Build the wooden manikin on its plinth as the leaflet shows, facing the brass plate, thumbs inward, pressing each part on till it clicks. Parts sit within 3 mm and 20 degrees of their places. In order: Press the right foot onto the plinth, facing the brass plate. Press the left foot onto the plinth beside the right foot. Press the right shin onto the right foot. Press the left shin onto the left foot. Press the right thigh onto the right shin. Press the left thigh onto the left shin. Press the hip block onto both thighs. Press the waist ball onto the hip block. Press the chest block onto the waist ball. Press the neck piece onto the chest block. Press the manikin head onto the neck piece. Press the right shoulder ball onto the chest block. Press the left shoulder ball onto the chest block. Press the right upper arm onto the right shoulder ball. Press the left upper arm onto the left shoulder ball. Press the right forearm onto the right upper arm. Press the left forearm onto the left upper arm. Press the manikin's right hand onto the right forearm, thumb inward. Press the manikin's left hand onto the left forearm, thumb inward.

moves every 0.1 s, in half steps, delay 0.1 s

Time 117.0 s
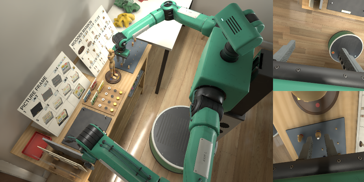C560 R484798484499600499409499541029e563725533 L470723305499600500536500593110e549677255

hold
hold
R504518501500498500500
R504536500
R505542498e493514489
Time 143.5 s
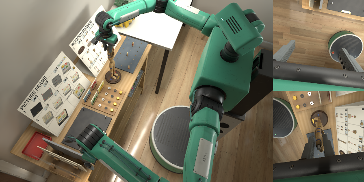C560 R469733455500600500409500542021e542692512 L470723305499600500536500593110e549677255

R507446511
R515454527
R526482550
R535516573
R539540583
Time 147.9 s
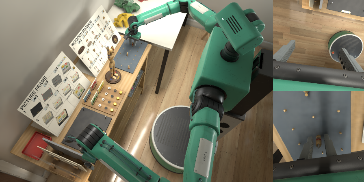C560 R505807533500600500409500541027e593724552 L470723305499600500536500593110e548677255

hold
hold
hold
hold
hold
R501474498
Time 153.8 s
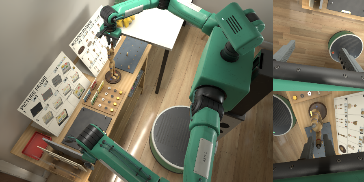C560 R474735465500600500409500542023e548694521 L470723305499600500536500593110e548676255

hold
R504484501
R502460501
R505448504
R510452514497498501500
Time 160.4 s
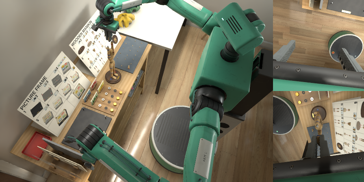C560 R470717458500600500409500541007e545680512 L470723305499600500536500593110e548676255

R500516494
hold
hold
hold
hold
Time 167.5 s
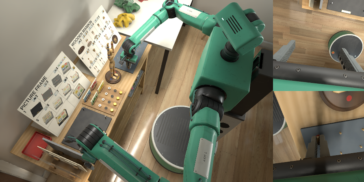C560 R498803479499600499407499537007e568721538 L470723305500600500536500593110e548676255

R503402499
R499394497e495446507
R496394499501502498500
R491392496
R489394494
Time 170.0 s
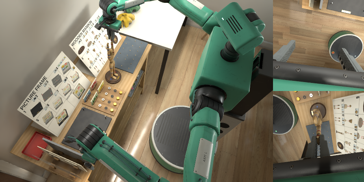C560 R474721465500600500409500541007e549681519 L470723305499600500536500593110e548676255

R503508503
R503510503
R504510501
R504508501
R502508501
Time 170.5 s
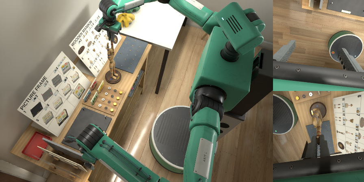C560 R474724465500600500409500542007e549682520 L470723305499600500536500593110e548676255

R502510501
hold
R502498501
R502498501500500500500
hold
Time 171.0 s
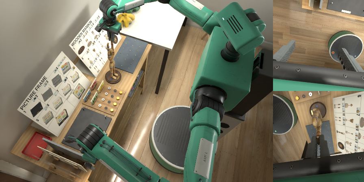C560 R474724465500600500409500542007e549682520 L470723305499600500536500593110e548676255

R504500501
hold
hold
hold
R504500501500500500514
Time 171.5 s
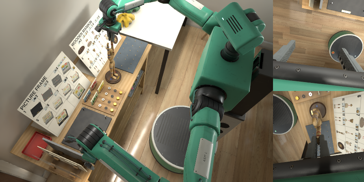C560 R474724465500600500409500542007e549682520 L470723305499600500536500593110e548676255

R504500501500500500510
hold
hold
R502486501
R503466499
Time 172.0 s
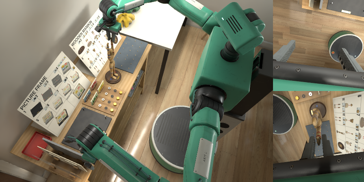C560 R474723465500600500409500542017e549682520 L470723305499600500536500593110e548676255

R508446501499500502540
R521432508499500502540
R537428516500500500540e526444512
R554434522500500500540e541428522
R562440523500500500538e548436526
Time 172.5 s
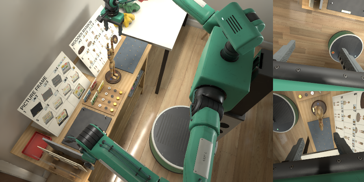C560 R481706468499600500409499542092e556669523 L470723305500600500536500593110e548676255

R562452523e548446525
R552464520e542456520
R539476515e529476515
R524486509
hold
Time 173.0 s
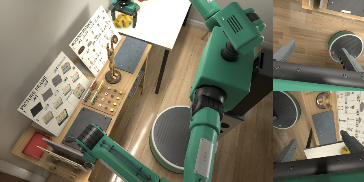C560 R492698472499600500409499542110e565660528 L470723305499600500536500593110e548676255

hold
hold
hold
hold
hold
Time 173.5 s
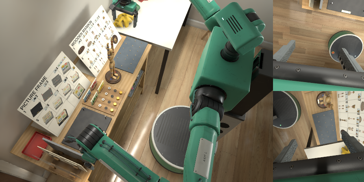C560 R492698472499600500409499542110e566659529 L470723305499600500536500593110e548676255

hold
hold
hold
hold
hold
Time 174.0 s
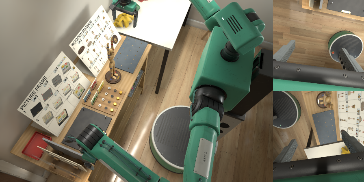C560 R492698472499600500409499542110e566659529 L470723305499600500536500593110e548676255

done
